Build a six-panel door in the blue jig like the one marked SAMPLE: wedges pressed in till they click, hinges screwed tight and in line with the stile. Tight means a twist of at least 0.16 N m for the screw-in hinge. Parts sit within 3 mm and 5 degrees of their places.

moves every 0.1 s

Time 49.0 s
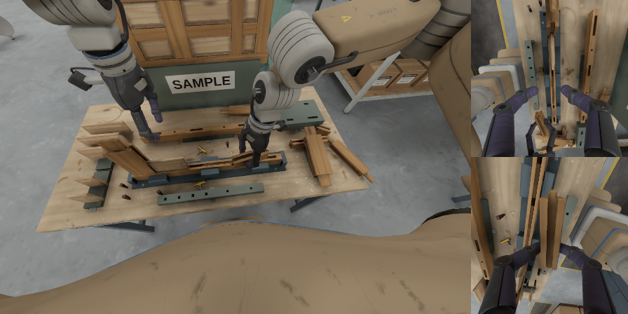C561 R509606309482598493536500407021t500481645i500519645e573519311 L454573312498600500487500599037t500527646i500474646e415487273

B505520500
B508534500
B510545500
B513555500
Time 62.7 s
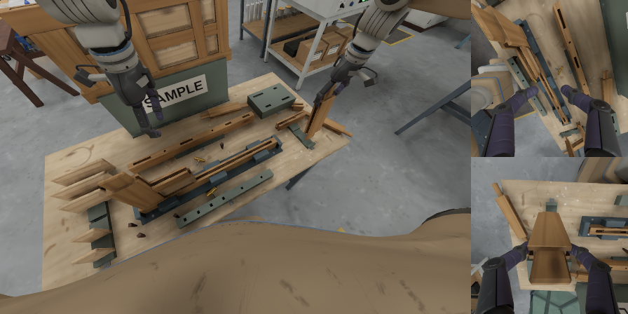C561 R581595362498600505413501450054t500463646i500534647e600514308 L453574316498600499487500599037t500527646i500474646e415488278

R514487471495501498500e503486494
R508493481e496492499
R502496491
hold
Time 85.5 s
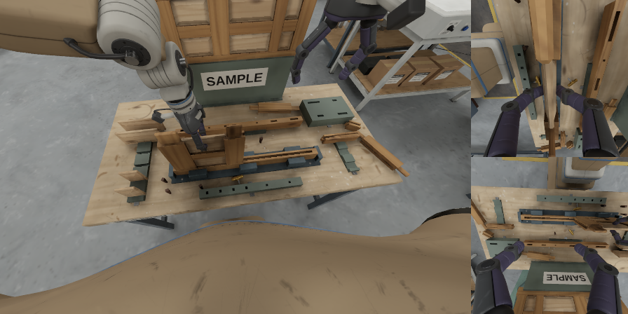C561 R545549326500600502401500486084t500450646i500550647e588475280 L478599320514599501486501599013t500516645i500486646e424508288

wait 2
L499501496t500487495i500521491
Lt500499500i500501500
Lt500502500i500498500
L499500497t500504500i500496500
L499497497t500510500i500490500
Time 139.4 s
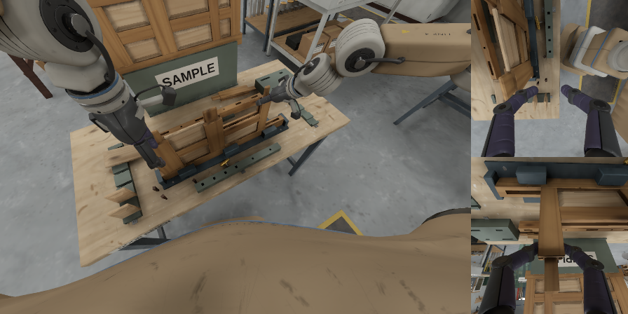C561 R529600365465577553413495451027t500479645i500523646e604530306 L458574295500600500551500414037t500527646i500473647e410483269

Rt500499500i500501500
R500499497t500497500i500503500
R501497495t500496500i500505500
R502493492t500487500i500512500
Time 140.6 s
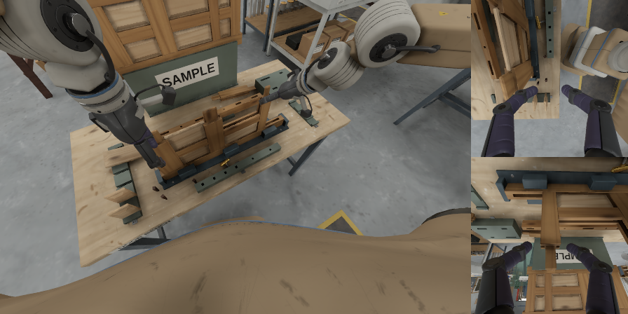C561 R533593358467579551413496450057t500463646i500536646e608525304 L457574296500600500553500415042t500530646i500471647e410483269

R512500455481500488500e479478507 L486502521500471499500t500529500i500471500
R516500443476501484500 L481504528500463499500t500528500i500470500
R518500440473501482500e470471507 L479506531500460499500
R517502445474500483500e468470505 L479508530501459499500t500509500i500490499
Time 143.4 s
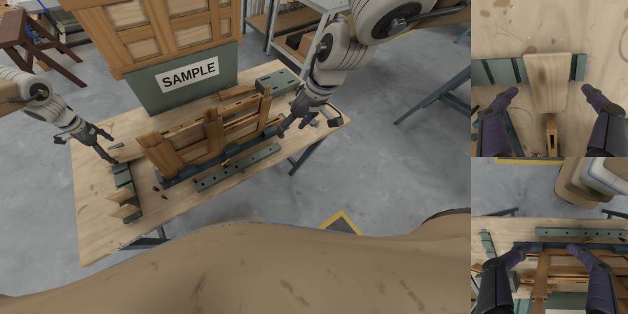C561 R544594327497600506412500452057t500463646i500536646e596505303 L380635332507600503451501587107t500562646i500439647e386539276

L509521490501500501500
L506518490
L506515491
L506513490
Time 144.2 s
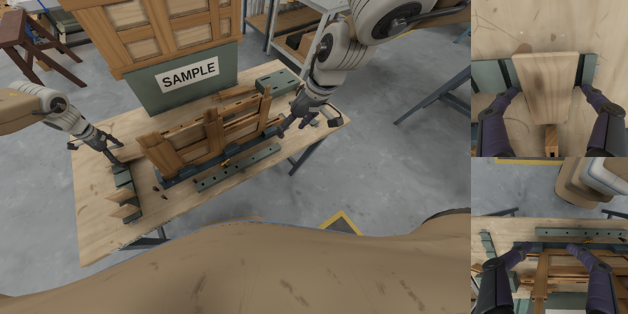C561 R544594326497600506412500452057t500463646i500536646e596505303 L380643333507600504451499587107t500562646i500439647e389545278

Lt500485500i500512500
Lt500487500i500512500
Li500512500
Li500510500
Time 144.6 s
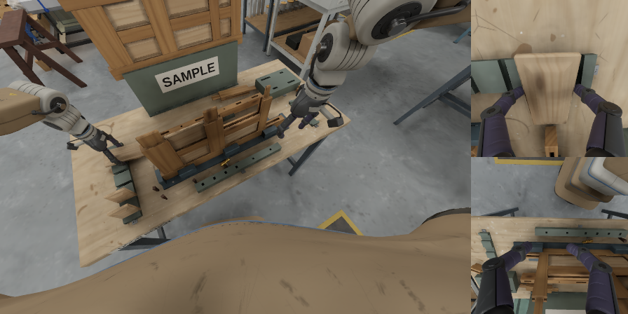C561 R544594326497600506412500452057t500463646i500536646e596505303 L380643333507600505451499587081t500548646i500451647e389545278

Lt500498500i500498500
Lt500497501i500514500
L506501487t500485500i500531496
L506500487t500475497i500546489
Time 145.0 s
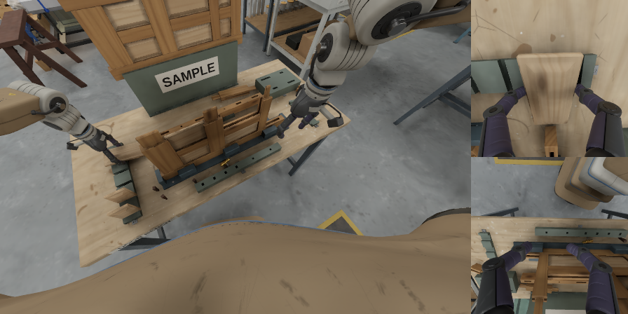C561 R544594326497600506412500452057t500463646i500536646e596505303 L380643333506600505451499587077t500549647i500456647e389545278

L507494487t500473497i500541490
L508486488t500466494i500544487
L510478489
L515474489498502499500
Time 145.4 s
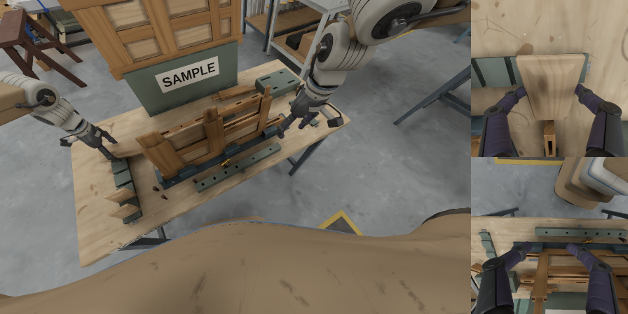C561 R544594326497600506412500452057t500463646i500536646e596505303 L380636333506600506450498586076t500549646i500456647e386541276

L520471489t500469494i500545486
L523473490497502498500
L520484489
L515496489
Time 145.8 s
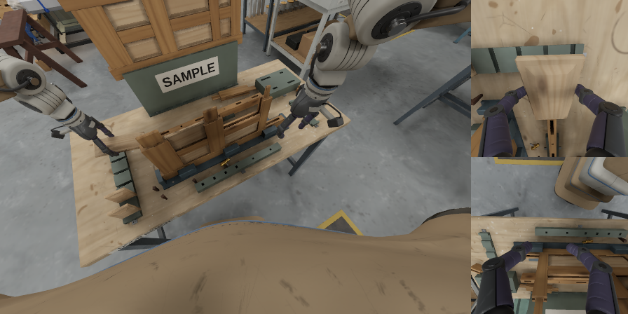C561 R544594326497600506412500452057t500463646i500536646e596505303 L384626333506600504450499587076t500549646i500456647e384534275

hold
hold
hold
hold
L508502490
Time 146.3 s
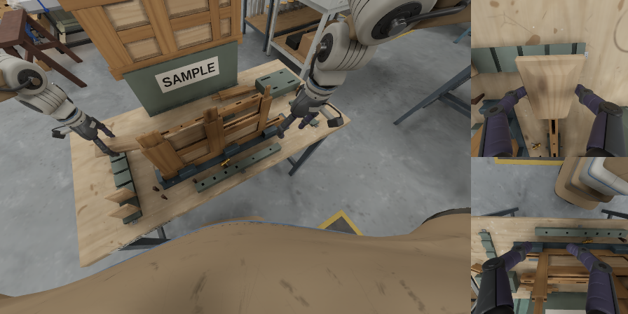C561 R544594326497600506412500452057t500463646i500536646e596505303 L385627333507600504450500587076t500549646i500456647e385534275

L509502490
hold
hold
hold
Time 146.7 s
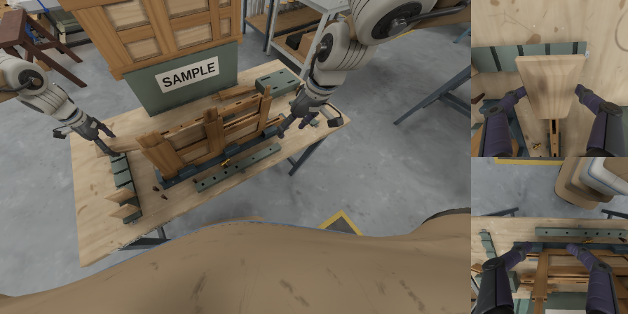C561 R544594326497600506412500452057t500463646i500536646e596505303 L385627333507600504451500587076t500549646i500456647e385534275

L506487491500505498500
L507472492501508496500
L510458493502511493500e512480509
L515454493503515492500
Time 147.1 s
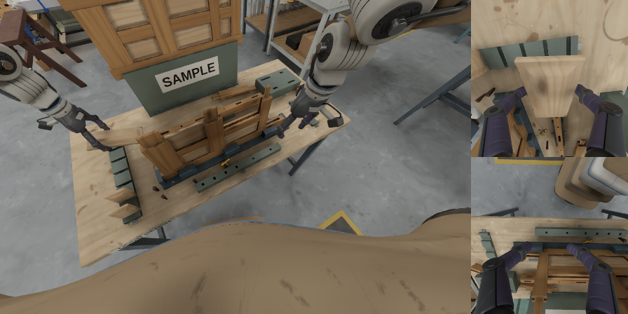C561 R544593326497600506412500452057t500463646i500536646e596505303 L386614334513599507460499591076t500549646i500456647e382528272

L521449497505518490500
L528450499506520489500
L538455502508523488500
L545462505510524488500
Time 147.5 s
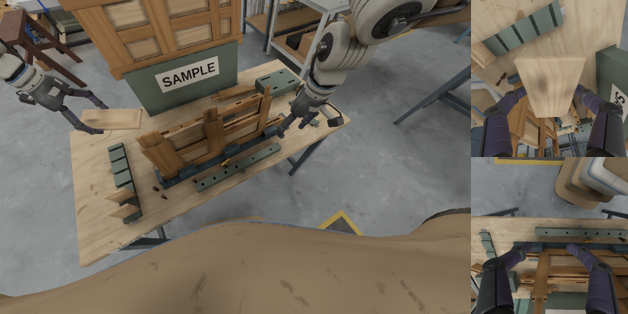C561 R544593327497600506412500452057t500463646i500536646e596505303 L397593338530595513487491599076t500549646i500456647e381517269

L549468506513524488500
L551471506515525487500
L551473503517525487500
L552473500521526486500
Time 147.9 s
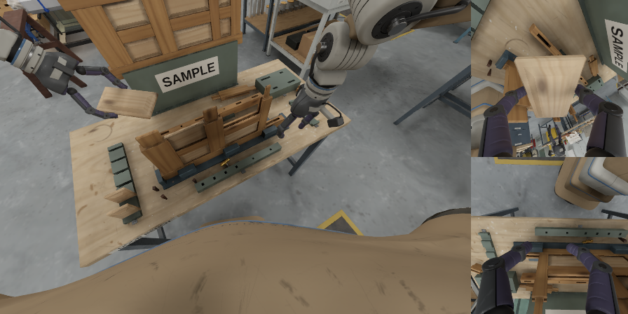C561 R544593326497600506412500452057t500463646i500536646e596505303 L417579342550584519519467593076t500549646i500456647e380515267

L551477495523525487500
L550479492525524487500
L550482490528523487500
L548484490529521487500
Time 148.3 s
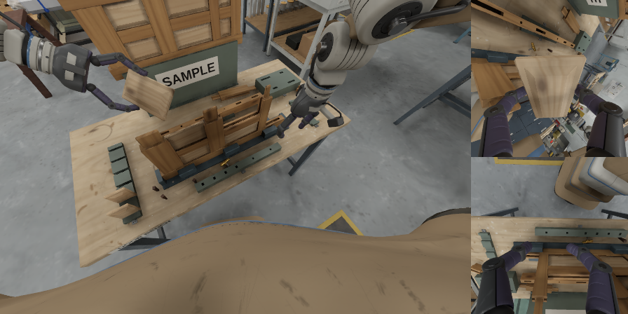C561 R544593327497600506412500452057t500463646i500536646e596505303 L438570341571565526539433563076t500549646i500456647e374520262

L543487490526517489500
L536491492523513491500
L527498493518510493500
L519505495512506495500
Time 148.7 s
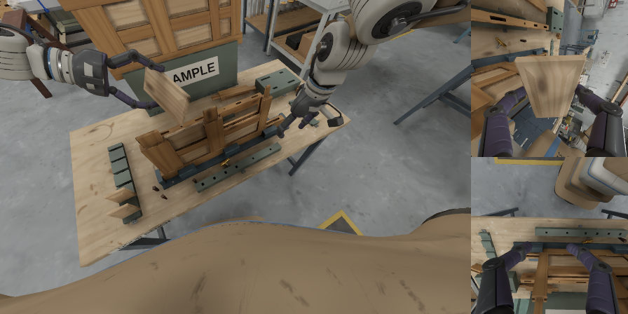C561 R544593327497600506412500452057t500463646i500536646e596505303 L451567338582549529540414532076t500549646i500456647e371527259

L510506497506503497500
hold
hold
L501500497
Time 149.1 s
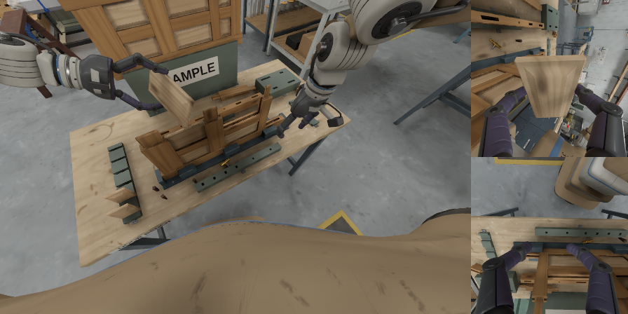C561 R544593327497600506412500452057t500463646i500536646e596505303 L453568338583547529539412529076t500549646i500456647e371530259

R497499498499500501500t500505500i500495500
R482489501498498506500
R464478504497496512500t500505500
R452471506497494516500t500505500i500495500
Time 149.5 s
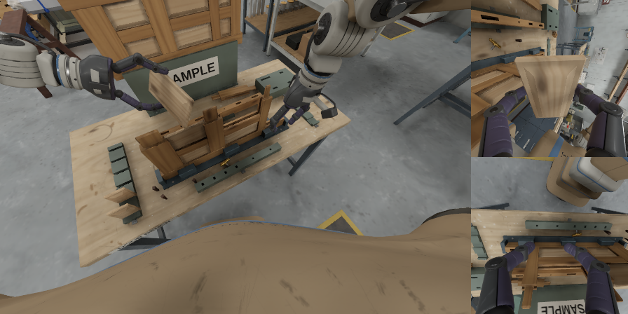C561 R534587328486599503415490449047t500468646i500532646e595504303 L453568338583547529539412529076t500549646i500456647e371530259

R449469506498494517500t500505500i500495500
R447468507498494518500t500501500i500499500
R448469506498494518500t500507499i500489498
R449471506498495517500t500501500i500499500e472504509
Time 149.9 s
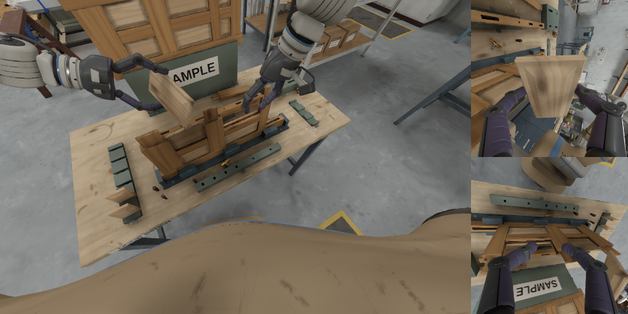C561 R512574332463593498425469442035t500473646i500525646e590504305 L453568338583547529539412529076t500549646i500456647e371530259

R448470505499495516500t500508498i500489498e467502508
R447471504499496513500t500498500i500503501e460501507
R446472503499497511500
R445474502499498509500t500496501
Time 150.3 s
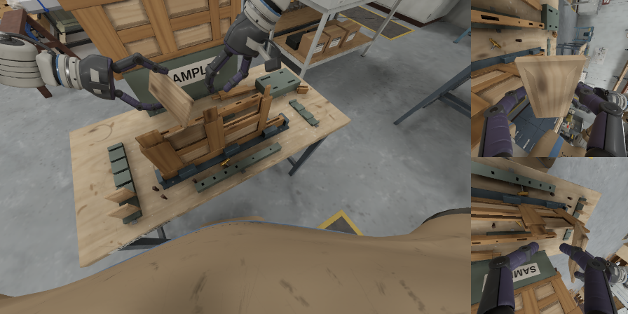C561 R489562335448585493434455439035t500473645i500525646e578502306 L453568338583547530539412529076t500549646i500456647e371530259

R447476501500499507500
R453480500500499505500
R462485499500499504500
R480493498
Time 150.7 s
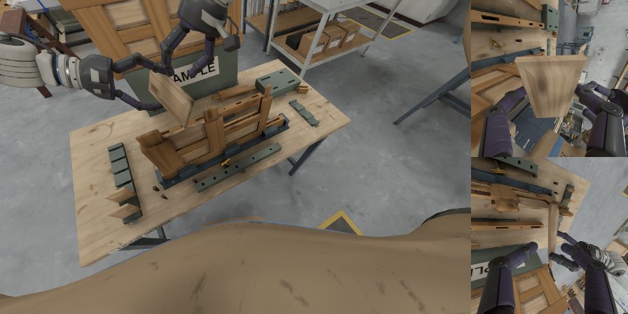C561 R470553336443582492439451438038t500472646i500527646e560500304 L453568338583547529539412529076t500549646i500456647e372529259

hold
R503502496500501501500
hold
R502505495
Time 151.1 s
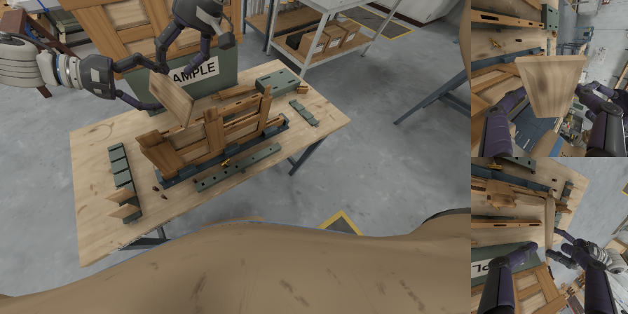C561 R469553337442581492439451438038t500472646i500527646e558500304 L453568338583547529539412529076t500549646i500456647e372529259

R496512494500500500500
R490520493
R488524492500500501500
R490522493501500501500
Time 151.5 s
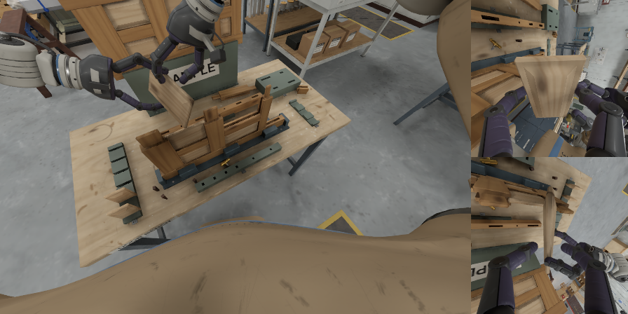C561 R465560336442581493440451437038t500472646i500527646e555503305 L453568338583547530539412529076t500549646i500456647e372530259

R492519494
R494515494
R497510494
hold
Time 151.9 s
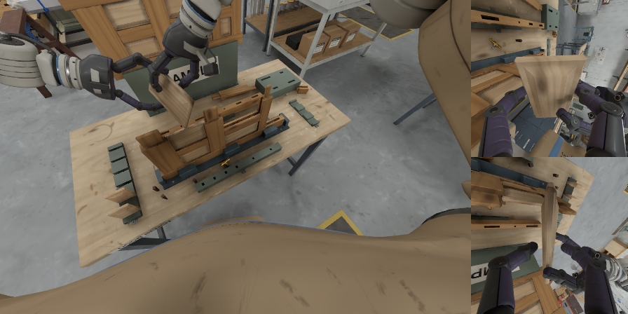C561 R461564335442581493440451437038t500472646i500527646e553506305 L453568338583547529539412529076t500549646i500456647e372529259

hold
R504503495t500504500i500495500
hold
Rt500504500i500495500
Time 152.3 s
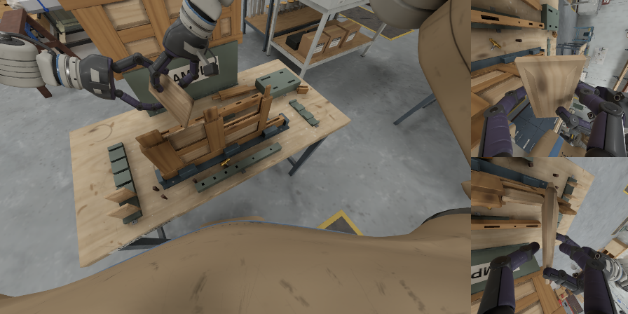C561 R461564335442581493440451437031t500476646i500523647e553507305 L453568338583547529539412529076t500549646i500456647e372529259

Rt500504500i500495500
Rt500504500i500495500
Rt500504500i500495500
Rt500504500i500495500
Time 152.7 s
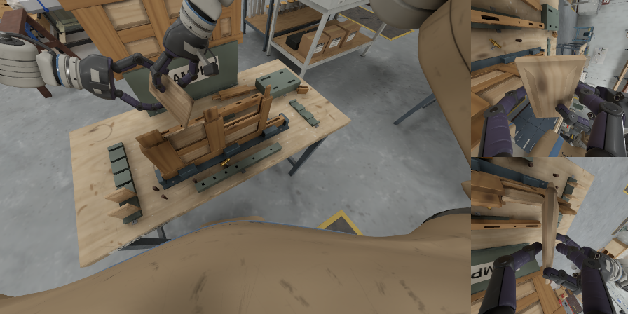C561 R461564335442581493440451437021t500480646i500518647e553507305 L453568338583547529539412529076t500549646i500456647e372530259

Rt500504500i500495500
Rt500504500i500495500
Rt500501500i500499500
Rt500510496i500484493
Rt500520490i500470484
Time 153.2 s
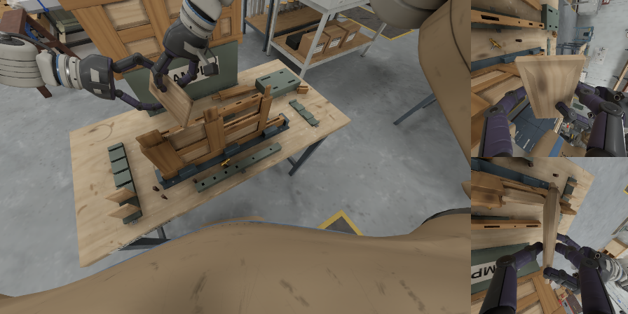C561 R461564335442581494440451437015t500483646i500515646e553507305 L453568338583547529539412529076t500549646i500456647e372530259

Rt500527485i500462476
Rt500526486i500464477
Ri500463477
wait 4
R505502495
R506502495
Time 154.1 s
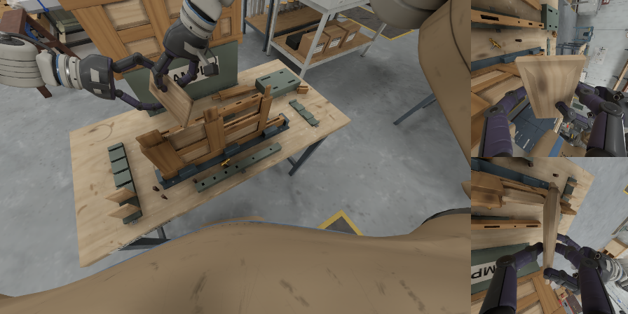C561 R461564335442581493440451437013t500484645i500514646e553507306 L453568338584546529539412529076t500549646i500456647e372530259

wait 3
Lt500481499i500528495
Lt500497500i500505500
Lt500502500i500498500
Lt500503500i500496500
Lt500506500i500491500
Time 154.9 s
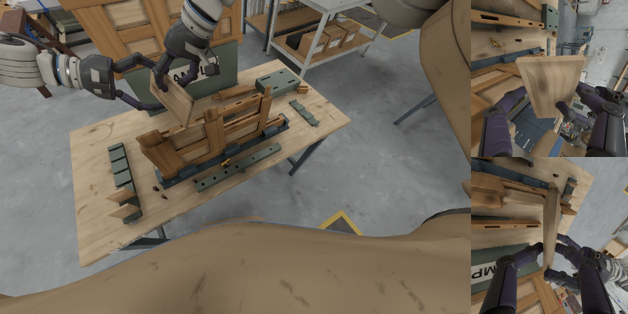C561 R462564335442581493440451437013t500484645i500514646e553507306 L453568338583547529539412529081t500552646i500454647e372530259

Lt500513500i500484500
Lt500510500i500488500
Lt500504500
Lt500498500
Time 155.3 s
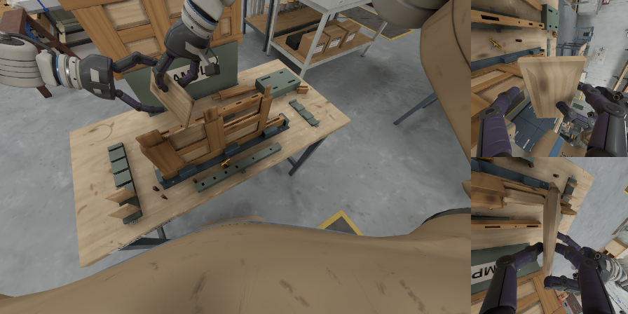C561 R462564335442581494440451437013t500484645i500514646e553507306 L453568338583547529539412529104t500561646i500440647e372530259

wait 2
L501500498
L500499497
L497498496
L493495494
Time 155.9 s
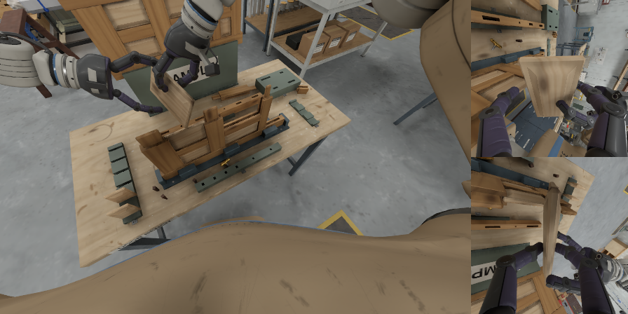C561 R462564335442581493440451437013t500484645i500514646e553507306 L452567338583547530539412529103t500560646i500440647e371529258

L487492492
L481488490
L475485489
L477486490
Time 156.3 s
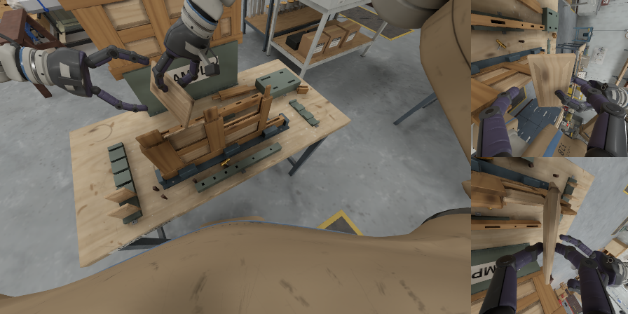C561 R462564335442581493440451437013t500484645i500514646e553507306 L443562335583546530539412529103t500560646i500440647e368528253

L487491493
L497497496500500500500
R504503496
hold
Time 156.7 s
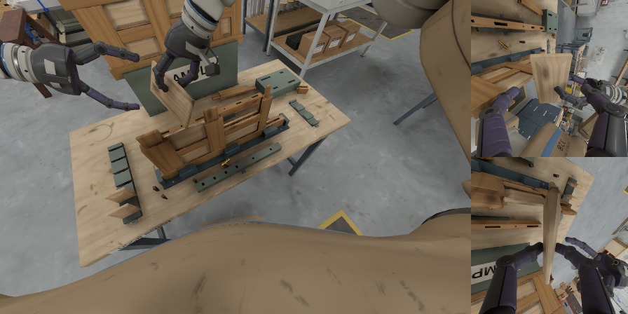C561 R462564336442581493440451437013t500484645i500514646e553507306 L440561334583546530538412529103t500560646i500440647e367527250

L499500494501502505500
L490499486504506516500e511477515
L483497478507511527500e514462514
L479497474507514532500
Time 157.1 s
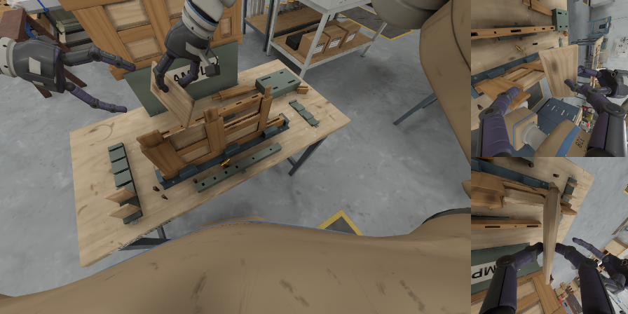C561 R462564336442581493440451437013t500484645i500514646e554507306 L435561328572564526562424518103t500560646i500440647e368520249

L478497473506517534500
L478498473503519534500
R506499495501497499500 L477498472501521534500
R513492495506489497500 L478498472499522532500
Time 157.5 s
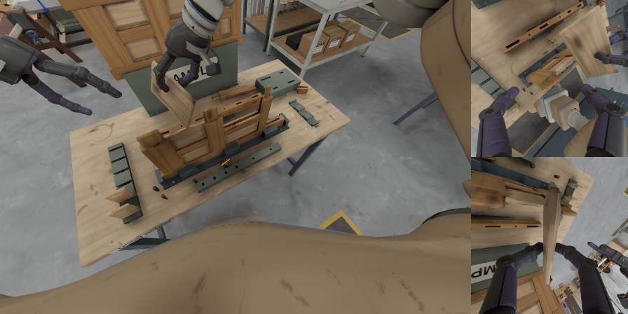C561 R463564336443582493441453434013t500484645i500514646e553506306 L424561318541590515591459493103t500560646i500440647e374504250

R524488493511480496500 L480498472498522531500e540456519
R541496492515472495500 L485500472497520527500e541458516
R554506492516467494500 L490500477496515521500e537468515
R560511492515464494500 L497500486497508511500e526484517
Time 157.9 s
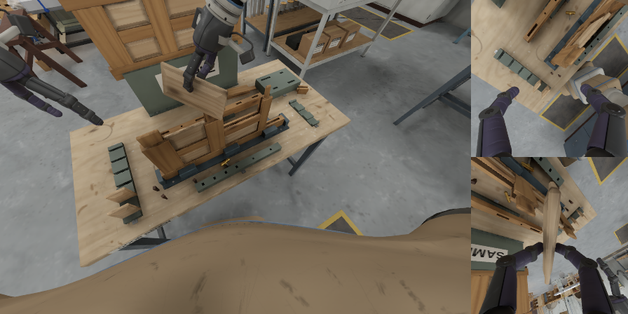C561 R479562334452587490472474407013t500484645i500514646e561498304 L416561309512599504595490471103t500560646i500440647e384488250

R559511496514463494500
R556509504513462494500
R551507516512462494500 L501501497
R546506529510463495500
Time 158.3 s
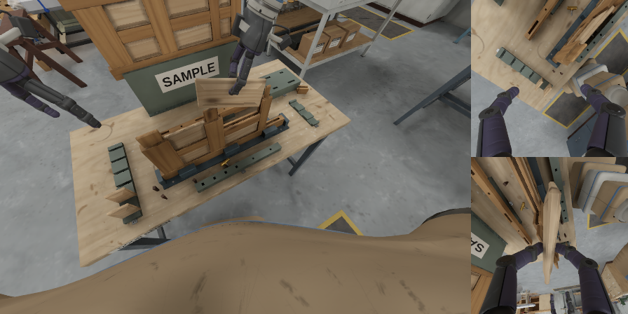C561 R501565340465592484524492403013t500484645i500514646e569492301 L416561308511599504595491470103t500560646i500440647e385487250

R536510533508468497500
R524521524506478498500
R514531511504488498500
R508530501502496499500
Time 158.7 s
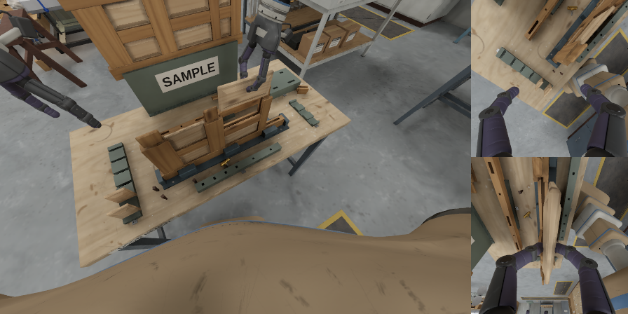C561 R510574349473595482551498414013t500484645i500514646e562495302 L416561308511599504595491470103t500560646i500440647e386487250

R505523497
R504512496500501500500
hold
R502502496
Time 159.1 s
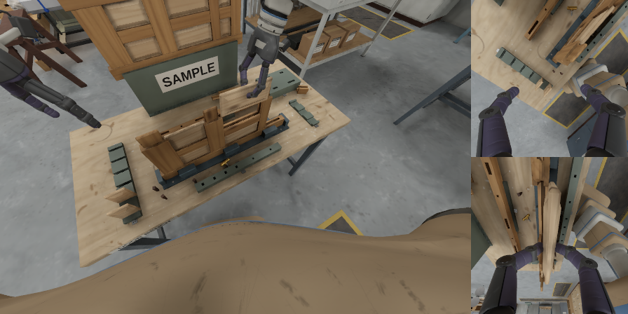C561 R510577350473595482551498414013t500484645i500514646e562498303 L416561308511599504595491470103t500560646i500440647e385487250

hold
R502502497
R501502499
R499503501499500500500
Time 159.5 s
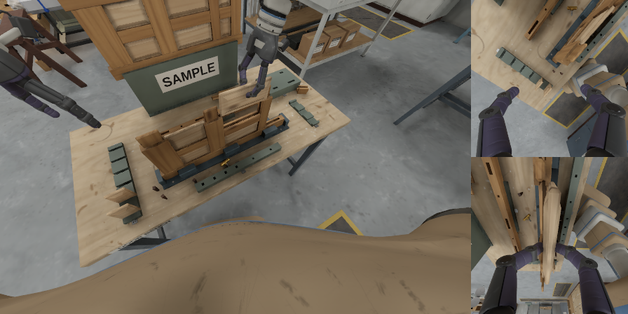C561 R509578351473595482551498414013t500484645i500514646e561498304 L416561308511599504595491470103t500560646i500440647e385487250

R498504501
R498504500499500500500
R500504498
R501506496
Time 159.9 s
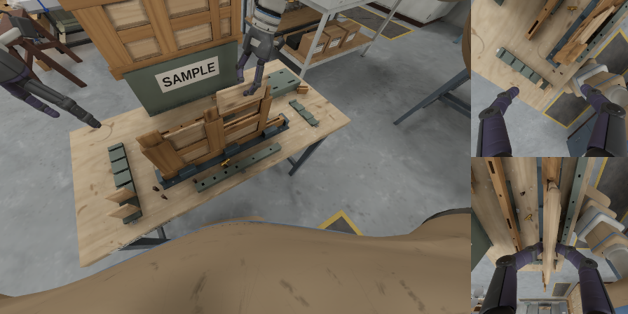C561 R507578353474595481552498414013t500484645i500514646e557501304 L416561308511599504595491470103t500560646i500440647e386487250

R503509495
R504510493
R505508493
R505506493
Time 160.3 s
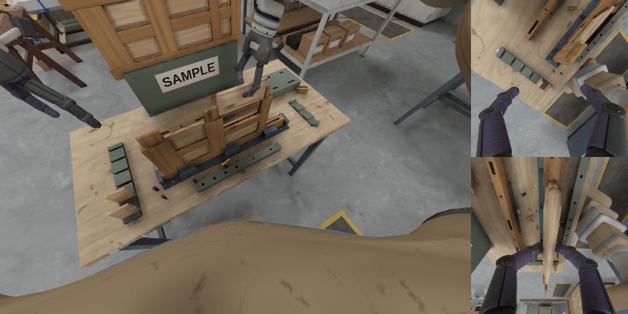C561 R507580354474595482551498414013t500484645i500514646e557502305 L416561308511599504595491470103t500560646i500440647e386487250

R505506492499500499500
R503507491500500498500
R502507491
R503508491500501498500
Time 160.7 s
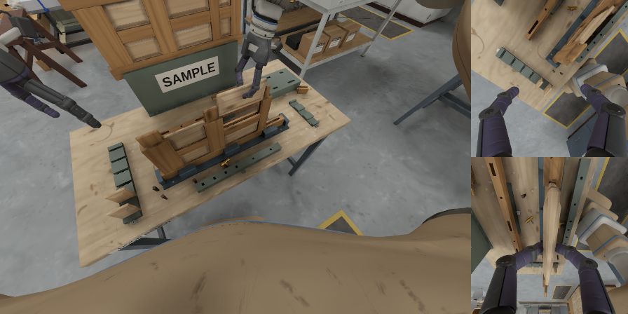C561 R507581354475595483552498414013t500484645i500514646e556503305 L416561308511599504595491470103t500560646i500440647e386487250

R504510491
R504511491
R503511491
R502514492
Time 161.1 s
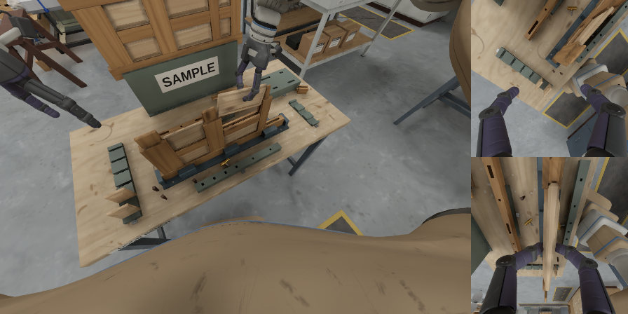C561 R507584353476596483551498414013t500484645i500514646e555503305 L416561308511599504595491470103t500560646i500440647e385487250

R502521491
R501527491
R500530490
R500534490
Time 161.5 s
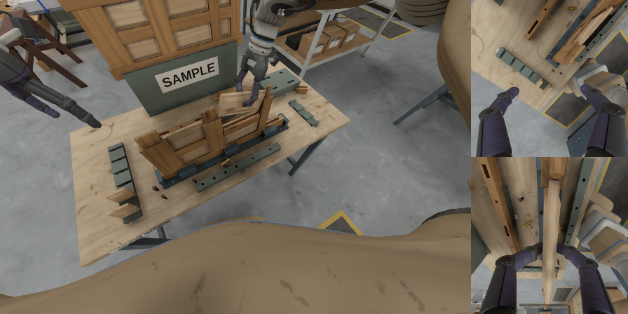C561 R507591354476596483551498414013t500484644i500514645e555507307 L416561308511599504595491470103t500560646i500440647e385487251

R501530491
R502523493
R504520493
R504519493
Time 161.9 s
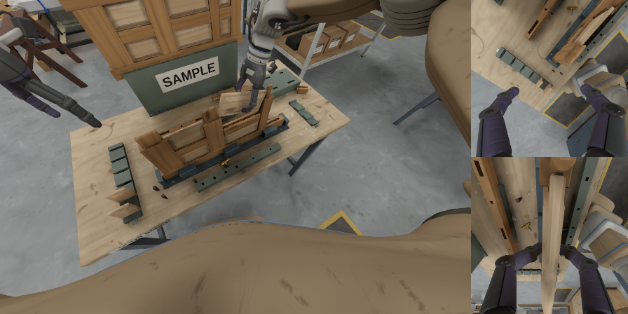C561 R507596354476596483552498414013t500485644i500514645e555510308 L416561309511599504595491470103t500560646i500440647e386487251

hold
hold
hold
hold
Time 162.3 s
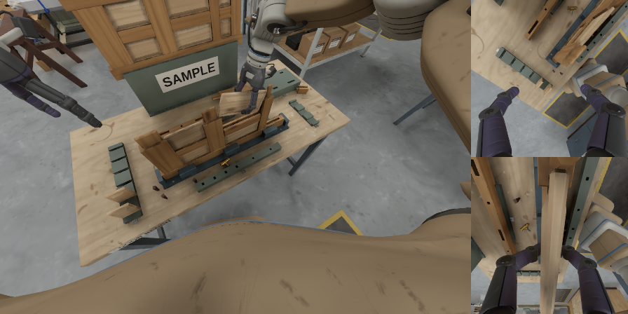C561 R507599353477596482552497414005t500488643i500509644e555512308 L416561309511599503595491470103t500560646i500440647e386487251

Ri500467480
hold
hold
R507495493
